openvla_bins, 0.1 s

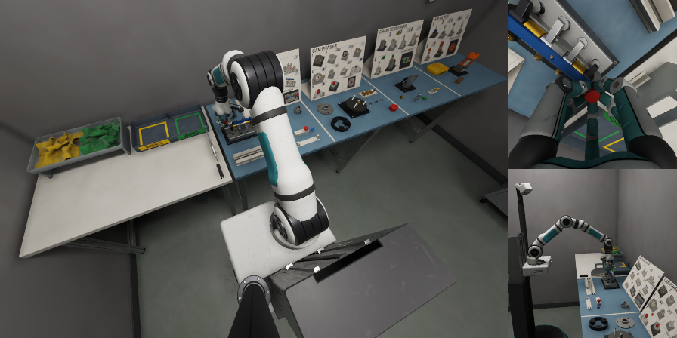R -149 -254 921, 0 49 87, -98 19 -11, 20, tips 0 -18 146, 17 -6 147, 10 14 147, -11 15 146, -18 -5 146. Base. Camera 783, 0 -50 -87

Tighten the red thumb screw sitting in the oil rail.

128 128 128 128 147 162 8 128 128 128 128 128 128 128 128 128 128 128 128 128 128 128 128 128 128
